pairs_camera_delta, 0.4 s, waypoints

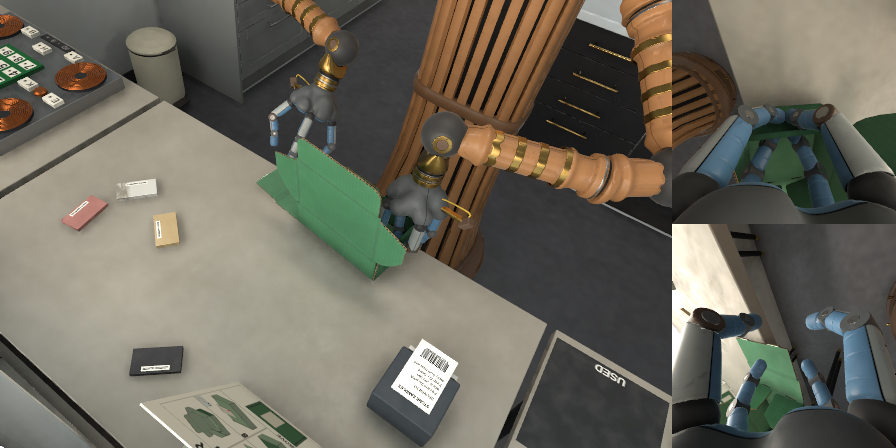R -110 -198 1242, -44 81 38, 90 42 15, 90, tips 0 -55 179, 55 0 179, 0 54 178, -55 0 179. L 142 44 1029, -19 73 66, 7 68 -73, 9, tips 0 15 177, 13 2 177, -2 -14 177, -15 -2 176. Base. Camera 871, 10 -62 -78

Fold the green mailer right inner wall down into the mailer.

R: position x=-23 y=+24 z=-8 rotation rx=-1.5 ry=-1.0 rz=+0.6 grip=+1 thumb thumb_x=+0 thumb_y=+0 thumb_z=+0 index index_x=+0 index_y=+0 index_z=+0 middle middle_x=+0 middle_y=+0 middle_z=+0 ring ring_x=+0 ring_y=+0 ring_z=+0 | L: position x=-1 y=+3 z=+4 rotation rx=+0.1 ry=+0.1 rz=+0.1 grip=-9 thumb thumb_x=-4 thumb_y=-22 thumb_z=-14 index index_x=-24 index_y=-16 index_z=-17 middle middle_x=+17 middle_y=+26 middle_z=-18 ring ring_x=+25 ring_y=+17 ring_z=-18 | base forward=+0 left=+0 turn_left=+0.0
